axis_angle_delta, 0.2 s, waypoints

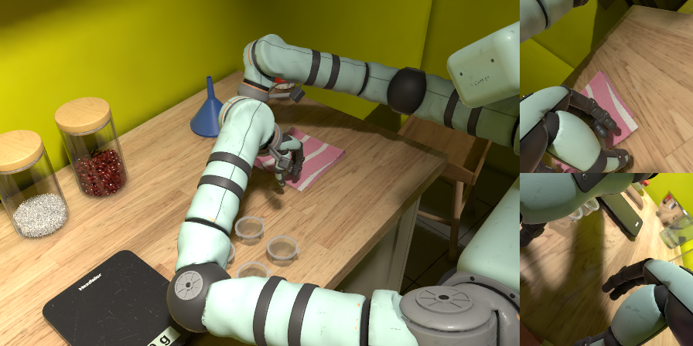R 615 28 49, 0 0 -100, 0 100 0, 60, tips 13 3 104, 18 75 105, 3 76 105. L 511 12 43, 0 0 -100, -7 100 0, 24, tips 13 -21 104, 18 -58 105, 3 -58 105. Camera 43 587 666, 53 -56 -64, -75 -66 -4

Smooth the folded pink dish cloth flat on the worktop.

right position: 0.0 0.0 -0.3; rotation: 0.88 0.48 -0.03 0.4; gripper: 6.0; index: 0.0 0.0 0.0; middle: 0.0 0.0 0.0
left position: 0.0 0.0 -0.2; thumb: 0.0 0.0 0.0; index: 0.0 0.0 0.0; middle: 0.0 0.0 0.0
